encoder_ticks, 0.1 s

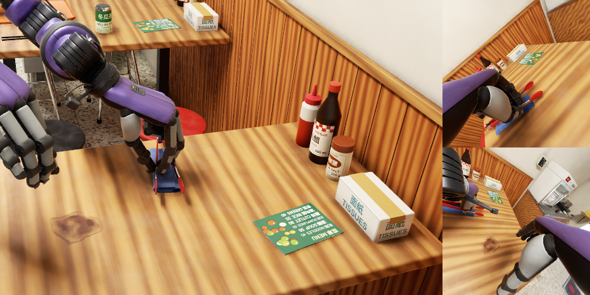R joints 64 24 -63 110 33 -99 66, 759 -87 216, 0 0 -100, 100 0 0, 168, tips 26 -18 216, 37 182 218, 7 183 219, -22 184 213, -49 181 180. L joints 47 17 -47 86 1 -89 68, 920 240 55, 12 5 -99, -87 -48 -13, 0, tips 26 -70 217, 41 -94 219, 11 -95 219, -17 -75 98, -39 -73 89. Torso joints 482. Camera 1494 -810 856, -30 80 -53, 91 40 8
2782,2318,1334,3299,2423,921,2800,168,26,-18,216,37,182,218,7,183,219,-22,184,213,-49,181,180,2583,2244,1509,3025,2058,1030,2822,0,26,-70,217,41,-94,219,11,-95,219,-17,-75,98,-39,-73,89,482

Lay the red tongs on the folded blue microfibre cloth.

2782,2318,1334,3299,2424,921,2800,168,26,-18,216,37,182,218,7,183,219,-22,184,213,-49,181,180,2578,2243,1507,3019,2054,1037,2824,0,29,-98,206,39,-82,214,10,-81,212,-17,-75,98,-38,-73,89,482
